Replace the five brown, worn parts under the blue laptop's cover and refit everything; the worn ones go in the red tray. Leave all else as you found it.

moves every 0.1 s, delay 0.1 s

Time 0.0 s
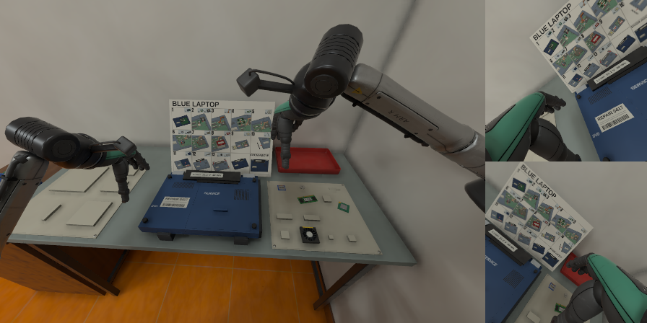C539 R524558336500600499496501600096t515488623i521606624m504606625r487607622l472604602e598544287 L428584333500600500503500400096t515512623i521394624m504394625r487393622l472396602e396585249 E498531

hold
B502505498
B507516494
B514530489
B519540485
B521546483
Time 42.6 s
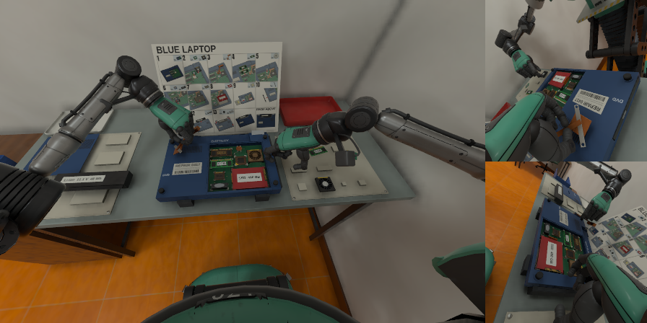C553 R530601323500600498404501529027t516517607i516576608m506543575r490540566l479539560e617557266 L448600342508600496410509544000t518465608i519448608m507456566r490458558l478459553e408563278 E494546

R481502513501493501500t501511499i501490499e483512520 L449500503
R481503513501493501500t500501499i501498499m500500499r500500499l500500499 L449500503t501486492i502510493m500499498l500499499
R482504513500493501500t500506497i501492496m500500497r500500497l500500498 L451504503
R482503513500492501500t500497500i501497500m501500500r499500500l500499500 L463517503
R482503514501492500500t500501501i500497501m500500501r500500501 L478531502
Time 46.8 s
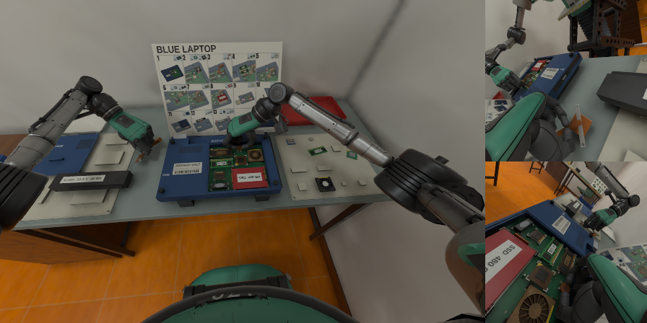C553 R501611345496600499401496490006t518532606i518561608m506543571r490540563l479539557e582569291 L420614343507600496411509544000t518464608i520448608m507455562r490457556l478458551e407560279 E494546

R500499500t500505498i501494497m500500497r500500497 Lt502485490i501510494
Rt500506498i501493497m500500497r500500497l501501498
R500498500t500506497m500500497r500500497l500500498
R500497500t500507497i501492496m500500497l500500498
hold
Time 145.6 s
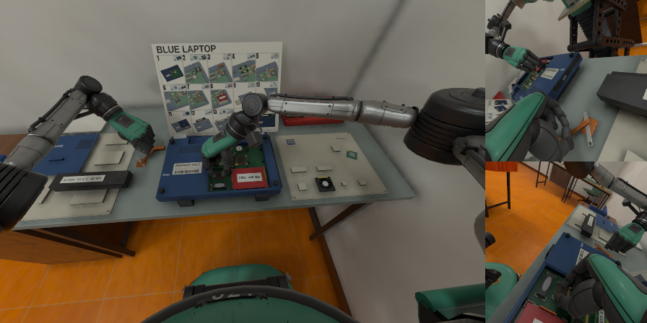C553 R486606318503598478400501491004t515533625i516560626m506544574r490540565l479539559e583544301 L419614343507600496411509544000t518461606i519449608m507456568r490459560l478459555e407560279 E494546

Rt501516495i502486495
Rm500500497r500500497l501501497
Rm500500497r500500497
Rm500500497l500500498
R501499500m500500497r500500497l500500498
R501498500
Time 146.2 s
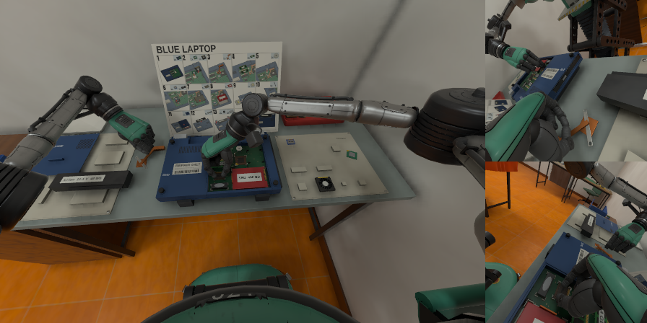C553 R486606318503598478400501491004t515534625i515561626m506544569r490540561l479540555e583544301 L420614343507600496411509544000t518461606i519449608m507456568r490459560l478459555e407559279 E494546

R500497500m500500497r500501497l500501498
Rt501514496i502486495m500500497l500501498
R500496500t501515495i502485494m500500497r500501497l500501498
Rt501513496i502487496m500500497l500501498
R500498500t501509497i502492497m500500497r500501498
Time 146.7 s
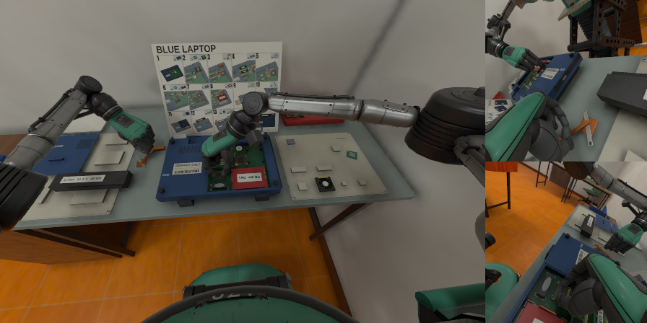C553 R486605318503598478400501491004t515533625i515561626m506544565r490541557l478541552e583543301 L419613343507600496411509544000t518461606i519449608m507456568r490459560l478459555e407559279 E494546

R500497500t500507498i501493498
R500494499m500501500r500501501
R500491499m500500501l501500501
R500487500t501507498
R500485500
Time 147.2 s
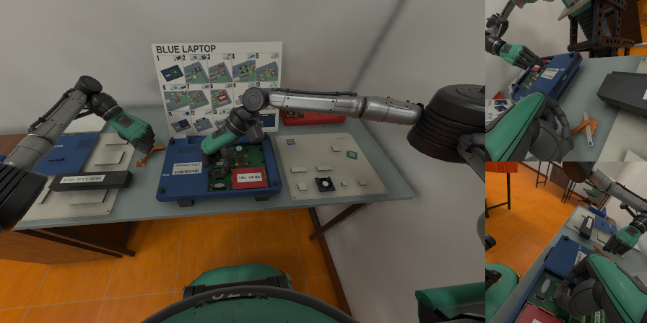C553 R486600318503598478400501491004t515533625i515561626m507544564r490542557l479542552e584542301 L419614343507600496411509544000t518461606i519449608m507456568r490459560l478459555e407560279 E494546

R500490499
R500496499
hold
hold
R508493506500504500500e507493498
R517488512500509500500e516489494
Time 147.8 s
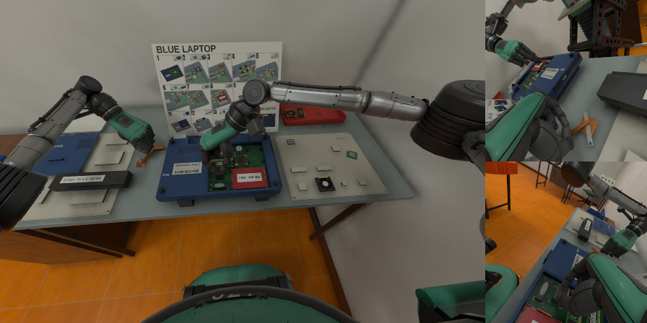C553 R488597319502598478400501493004t515533625i515561626m507544564r490543558l479542552e586540300 L420614343507600496411509544000t518461606i519449608m507456568r490459560l478459555e407560279 E494546

R529492521499515500500e525492488
R539499529499520500500e531496483
R544502533499523500500e532497480
R545502533499523500500e529497480
R544501533499523500500e526497480
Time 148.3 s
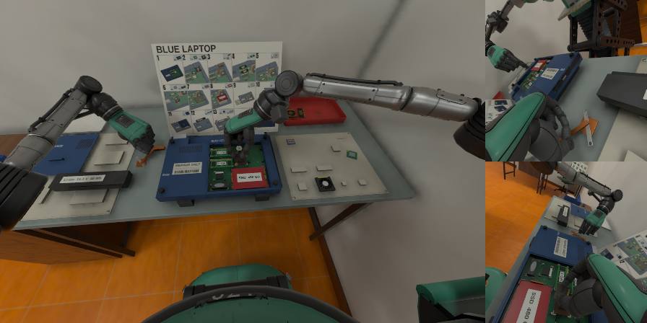C553 R505596332495597477403501525004t515533625i515561626m507544564r490543558l479542552e600537292 L419614343507600496411509544000t518461606i519449608m507456568r490459560l478459555e407559279 E494546

R544502532500523500500e522499481
R544502533500523500500e519496483
R544502533500523500500
R544502532500523500500
R544501532500523500500
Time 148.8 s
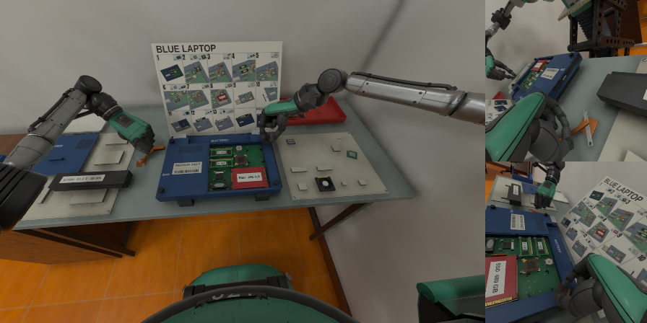C553 R529597349486597481423501563004t515533625i515561626m507544564r490543558l479542552e610535282 L420613343507600496411509544000t518461606i519449608m507456568r490459560l478459555e407560279 E494546

R543502532499524500500t500508498i501492498m500500501
R542502533499525500500
R542502534500524500500t501509497i502490497m500501500e502496498
R541503535500522500500t501511496i502489496m500501499r499500499l500500499
R540503536500522500500t502512496i502488496
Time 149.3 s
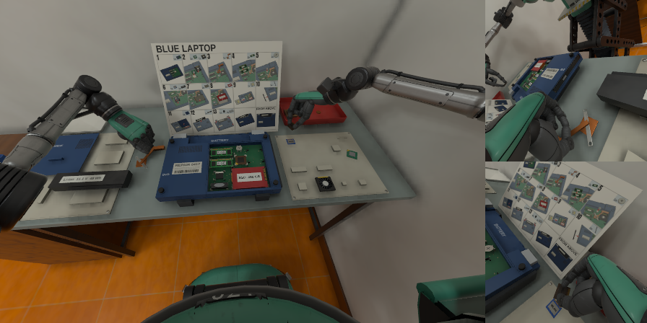C553 R554599369478597488461502592004t515533624i516561626m507545564r490542557l479542552e613535280 L419613343507600496411509544000t518461606i519449608m507456568r490459560l478459555e407559279 E494546

R539504537500522500500t502514496i502486495m500500499
R539504538501522500500t502515495i502485495m500500499r500501499
R537504538501523500500
R537504537500523501500e485499516
R537504537500523501500
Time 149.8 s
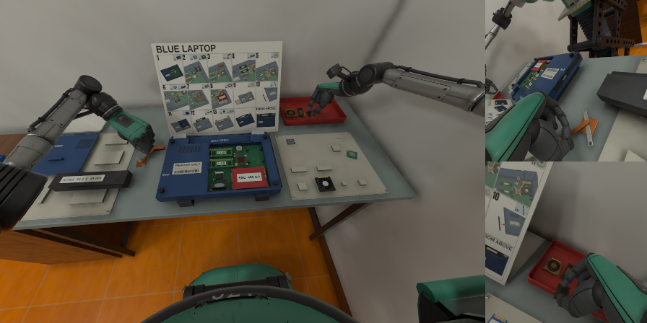C553 R575601389474596498502503600005t515533624i516561626m507545563r490543556l478542551e607535286 L420613343507600496411508544000t518461606i519449608m507456568r490459560l478459555e407560279 E494546

R536504536500524500500
R532509533500524499500
R522522523500515499500
R511533513501506499500
R504531506
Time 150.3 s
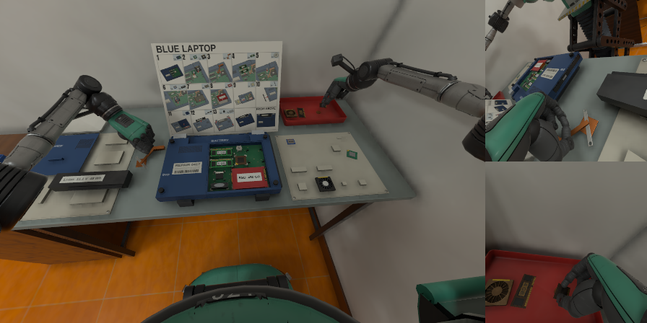C553 R589608402474596505533504594005t515533624i516561626m507545563r490543556l478542551e595541295 L420613343507600496411508544000t518461606i519449608m507456568r490459560l478459555e407560279 E494546

R500521502
R499510500t502513496i502487495
Rt501511497i501489496
Rt501507498i501493498m500500502r500499501l500499501
R500501500t500500499i500500499m500497505r500498506l501498503
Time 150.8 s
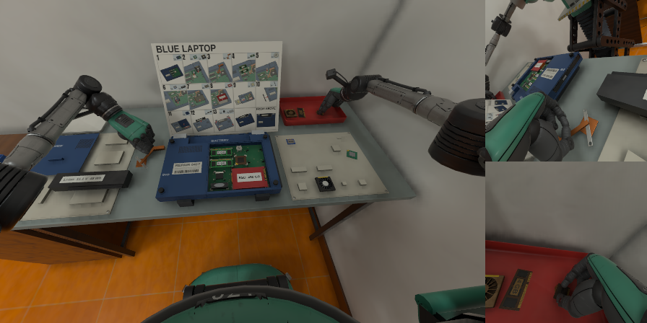C553 R590615404475596507534502594005t515533625i515561626m507545563r490543556l478542551e592545296 L420613343507600496411509544000t518461606i519449608m507456568r490459560l478459555e407560279 E494546

Rt500495500i499505500m500499509r500499506l501498507
Rt500494500i499506500r500499504
Rt500493500i499507500m499501505r500500502
Rt500495500i500503500r500500502l500500502
Rt500499500m500500502r500500502l500500502
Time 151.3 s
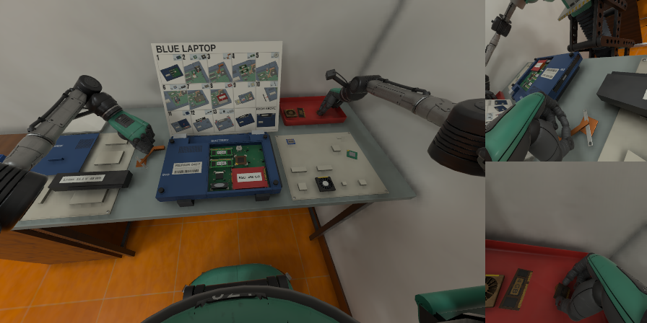C553 R590616403475597506533502594013t515527624i515567625m506544572r490541563l479539558e592545296 L420613343507600496411509544000t518461606i519449608m507456568r490459560l478459555e407560279 E494546

Rr500500502
Ri500499500
Rr500499501
Rr500499501
hold
R500497500
R499483499
R497470497500499500500t500503500i500498500
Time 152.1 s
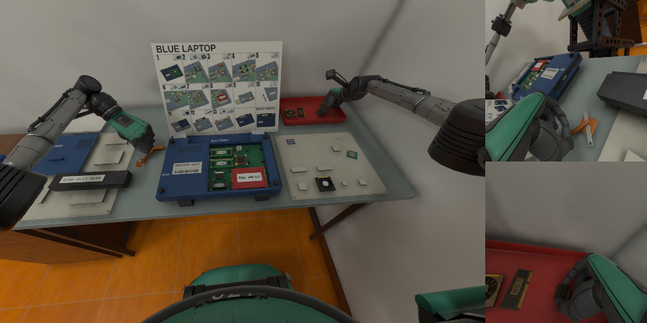C553 R590615403475597506533502594014t515527624i515567625m507544574r490540566l479539560e593543296 L420613343507600496411509544000t518461606i519449608m507456568r490459560l478459555e407560279 E494546

R493471492500493500500t500505500i500495500e516482492
R489480487500486500500
R486490485500478500500t500502500i500498500
R484497484500473500500t500504499i500496499l500500499
R482500482500470499500t500501500i500498500l500499500
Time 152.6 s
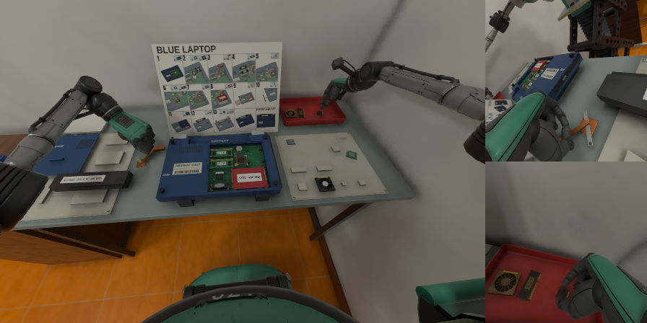C553 R583604397474597499504502600006t515532624i515562625m507544574r490540566l479539560e600540291 L420614343507600496411509544000t518461606i519449608m507456568r490459560l478459555e407559279 E494546

R480501480501470499500t500503499i500496499
R479502479501470500500t500507498i501492498m500500498r500500498l501500498
R479502479500470500500t500501500i500499500m499500500r500500501l501500500
R478502479500469500500t500504499i500496499m500500499r500500499l500501499
R478502479500469500500t500496502i499505502m500500502r500500501l500500501e491502505
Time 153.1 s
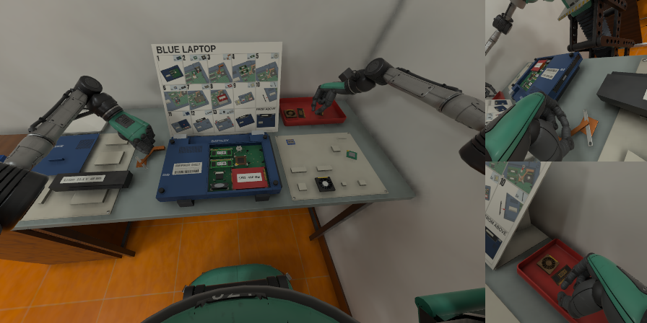C553 R572605386479597487450501587000t515536623i516557624m506544573r490540565l479539559e600544291 L419614343507600496411509544000t518461606i519449608m507456568r490459560l478459555e407560279 E494546

R478502479500470499500t500497501m500500501r500500501
R479501479500470499500
R477501478500470500500i500502500
R478502478500470500500
R478502478500470499500
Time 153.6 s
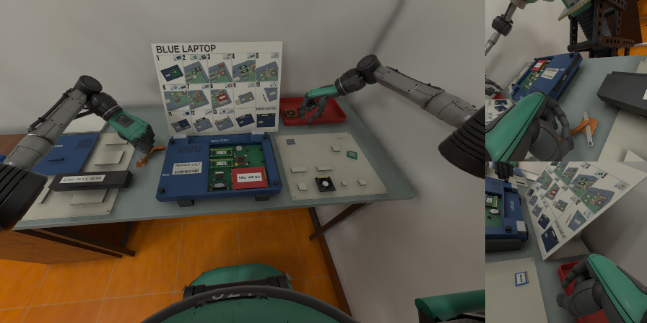C553 R561605375489597479412500547004t515533624i516560625m506544574r490540566l479539559e594545295 L419613343507600496411509544000t518461606i519449608m507456568r490459560l478459555e407559279 E494546

R478502479500470499500
R477501479500470499500
R478502479500471499500e483498508
R484505483500477499500
R489506488500485500500
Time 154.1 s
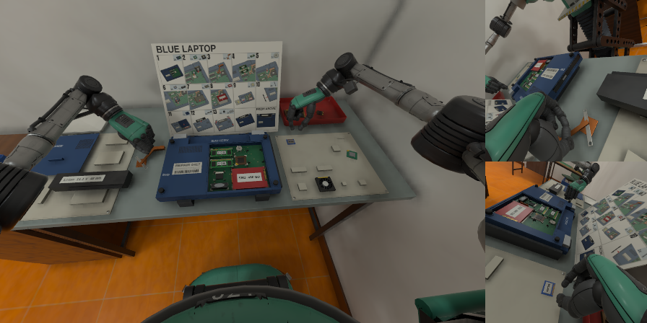C553 R551606365501598478400501500004t515533624i516560625m506544574r490540566l479539559e586545299 L420613343507600496411509544000t518461606i519449608m507456568r490459560l478459555e407559279 E494546

R494505494500492500500
hold
hold
hold
R501510497
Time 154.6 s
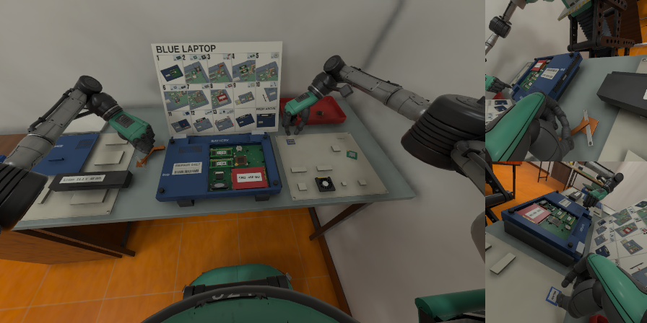C553 R549608363504598478401501489004t515533624i516560625m506544574r490540566l479539559e584546300 L420613343507600496411509544000t518461606i519449608m507456568r490459560l478459555e407559279 E494546

R503520494499500501500
R503520495
R501513498
R500507499
hold
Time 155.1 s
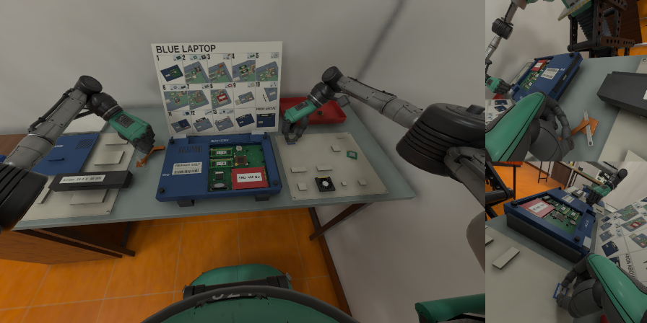C553 R550615361502597477401500489004t515533624i516560625m506544574r490540566l479539559e583550299 L420613343507600496411509544000t518461606i519449608m507456568r490459560l478459555e407559279 E494546

hold
Rt500503500i500498500
Rt500505500i500496500
Rt500503500
Rt500500499i500495500
Rt500500499i501494500
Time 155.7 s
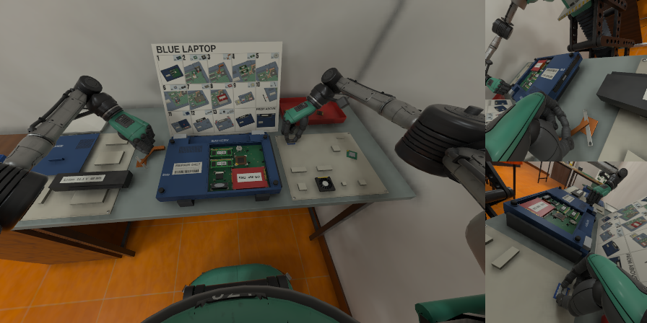C553 R550615361502597478401500489003t515533625i516558626m506544574r490540566l479539559e584550299 L420613343507600496411509544000t518461606i519449608m507456568r490459560l478459555e407560279 E494546

Ri501494500
Rt501507499i501495498r500500499
Rt501512497i501492496m500500497r500500497l500500498
Rt501513497i502491496
Rt501513497i502489496m500500497r500500497l501500497
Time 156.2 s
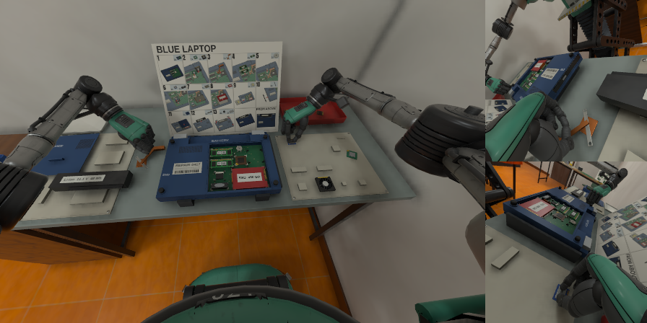C553 R550615361502597478401500489000t515534624i516556626m506544572r490540564l479539558e584550299 L420613343507600496411509544000t518461606i519449608m507456568r490459560l478459555e407560279 E494546

Rt501514496i502487495m500500497r500500497
R501498499t501515495i502486494m500500497r500500497l501501497
R501494499
R500487500t502514496i502487495m500500497r500500497l500500498
R500484500t502509497i501491497m500500497l500500498
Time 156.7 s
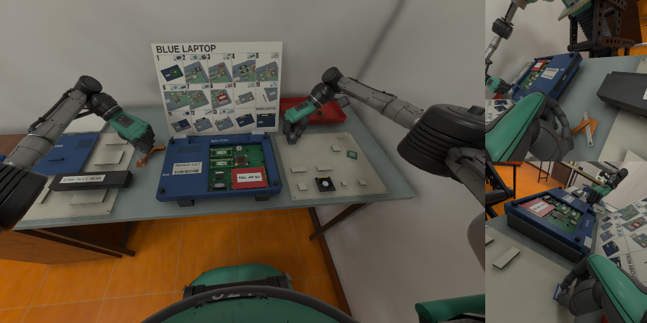C553 R550613361503597477401500489000t514535625i517556626m506544568r490540560l479540554e585549299 L420613343507600496411509544000t518461606i519449608m507456568r490459560l478459555e407559279 E494546

R500489500t502508498i501493498m500500497r500501498
Rm500500497l500501499
Rm500500499
Rr499502499
R499498498
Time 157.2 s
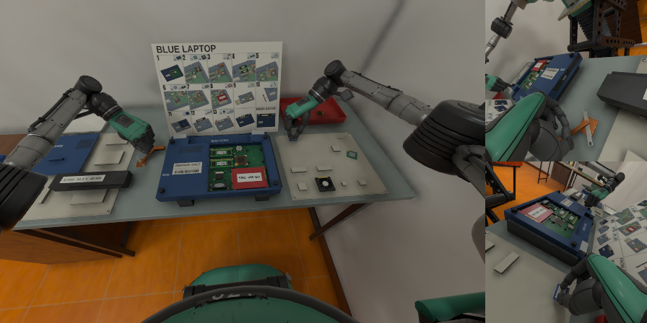C553 R550610361503597477401500489000t515535625i517556626m506544565r490541558l479540553e586548299 L419613343507600496411509544000t518461606i519449608m507456568r490459560l478459555e407559279 E494546

R491487493
R483475488499501500500e517488494
R475467482499502499500e519484493
R469467477i500492497e517487493
R462477473499501500500t501510497i501490496m500501499l500501499e512493494
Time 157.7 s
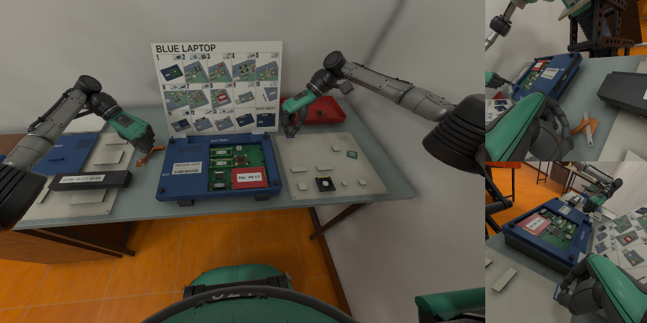C553 R539598354504597477400502491000t515535625i517556626m506544565r490542558l478540553e593542296 L419613343507600496411509544000t518461606i519449608m507456568r490459560l478459555e407559279 E494546

R457492470498502501500t501511497i501489496r500501499e507499496
R455499469t502513496i502487496m500501498
R455501469499501500500t502515495i502486495r500501499l500500499
R455501469499501500500t502516494i503485494r500500499
R455501469499502501500t502514496i502487495
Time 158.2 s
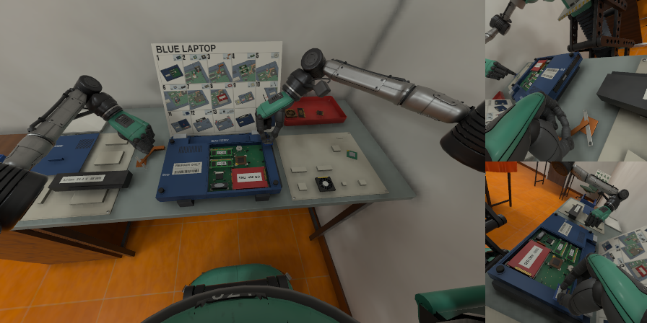C553 R518596340504597475400502493000t514535625i516556626m506545563r490543557l478541552e594543295 L419613343507600496411509544000t518461606i519449608m507456568r490459560l478459555e407559279 E494546

R455501468t502512496i502488495e490500506
R455501468499501500500t502508498i501493498e487498508
R455501469499501500500t502510497i502491497e483499509
R457503470499501500500t501508498i501493498
R467509477t502509497i501491497m500500501
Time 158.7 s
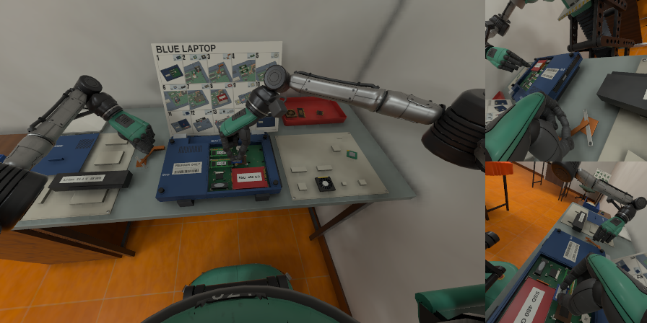C553 R494597323504596473400503495000t514535625i517556626m506545563r490543556l478541551e586543299 L420614343507600496411509544000t518461606i519449608m507456568r490459560l478459555e407559279 E494546

R480516485499501501500t501508497i500493497
R491512494t501509497i501491497
Rt501508498i501493498m500499501r500500501l501500501 Li501501499
hold
Ri501492497
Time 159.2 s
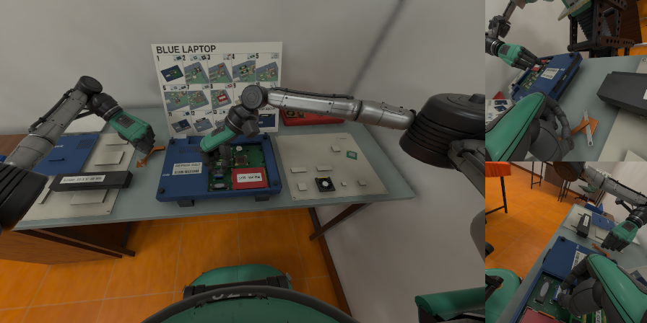C553 R486602318503596472400502496000t514535625i516556626m506545565r490543557l478541552e583546300 L420614343507600496411509544000t518461606i520449607m507456568r490459560l478459555e407560279 E494546

R501500500r500499501
R501505500499498500500
R501511501497497501500
R501511501 Li500502499
R500508500
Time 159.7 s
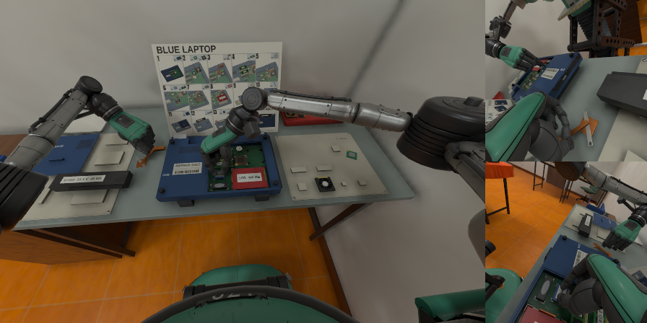C553 R486605318503595470400501494000t514535625i516556626m506544565r490542558l478541552e582548300 L420614343507600496411509544000t518461606i520449607m507456568r490459560l478459555e407560279 E494546

R500507499
R500509499t501509497
R501511499t501510497i502490497r500501499
R501514499t501512496i502489496m500500499l500500499
Rt501513496i502488496r500501498
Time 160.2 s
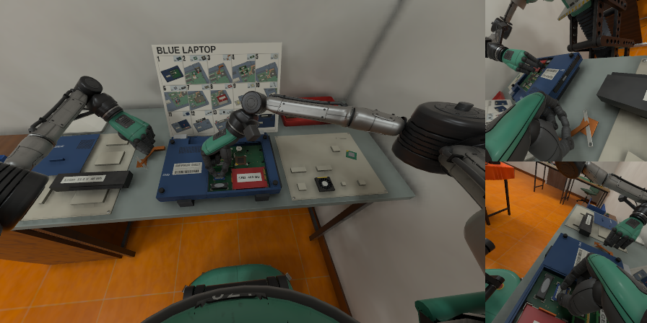C553 R486606319502596471400500494000t516535625i517555626m506544565r490543557l478541552e581549301 L419614344507600496411508544000t518461606i520449607m507456568r490459560l478459555e407560280 E494546

R501513499t501515495i502487495m500501498
R501508499t501516495i502485494
R502503499e502497501
R502501498t500512496i501490496m500500502r500499502l500500501
Rt500504498i500498498m500499504r500499504l501499503
Rt500499500i499504500m500498510r500497507l500499505 Li500502499
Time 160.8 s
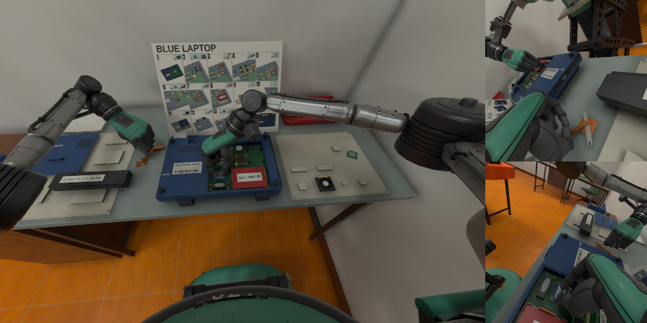C553 R486605318503595470400501493000t515535624i516556626m506545565r490542558l478541552e582547300 L420613343507600496411509544000t518461606i520449607m507456568r490459560l478459555e407559279 E494546

Rt500498500i499504500m500499505r500498507
Rt500497500i499504500
Ri500504500m500500502r500501503l500500502
R500501500t501496501m500499503r500500502
R500501500i500503500m500499503
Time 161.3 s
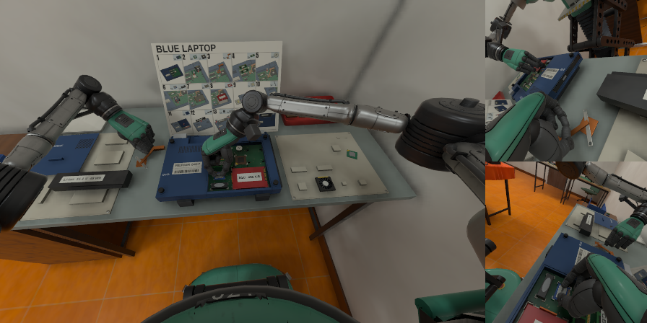C553 R486606318503595470400501493002t515535624i516560625m506543572r490540565l478540557e582547300 L420613343507600496411509544000t518461606i520449607m507456568r490459560l478459555e407559279 E494546

Rt500496501m500500502l501500501
Rt500496501i499500500l501500501
Ri500499500
Rt500496501l500499501
R500500499
R501494499t500495501i500499500
R501488500t500492501i499503500
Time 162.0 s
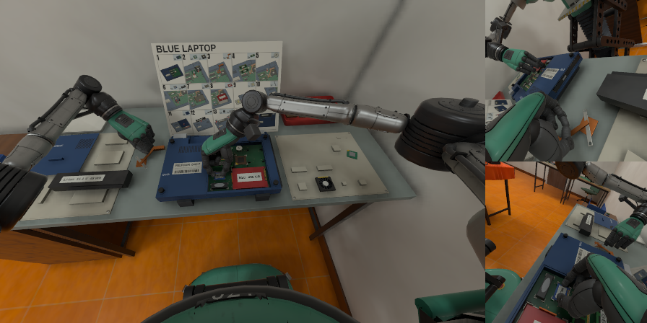C553 R486605318503595470400501493006t515531625i516561625m507543574r490540566l478539559e582547300 L420613343507600496411509544000t518461606i520449607m507456568r490459560l478459555e407560279 E494546

R503484503500504500500t500494500i499506500l501500501
R505484504500509500500t500497499
R507490506500517500500
R509497507500524500500i500501500
R510500508500527500500
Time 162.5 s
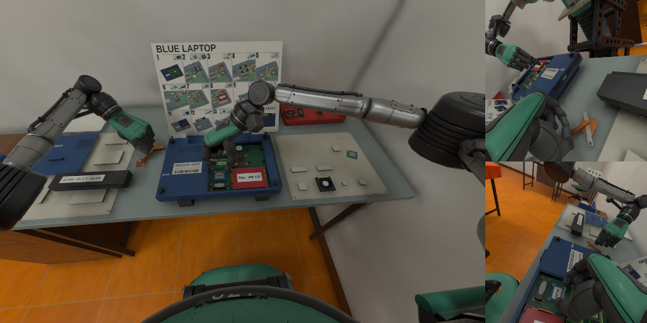C553 R489599321496595470402502517014t515527624i515567625m507543574r490540566l479539560e590543298 L420613343507600496411509544000t518461606i520449607m507456568r490459560l478459555e407560279 E494546

R511501508500527500500e520488490
R511501509500527500500
R511501509500527500500
R510501508500527500500
R510501508500527500500
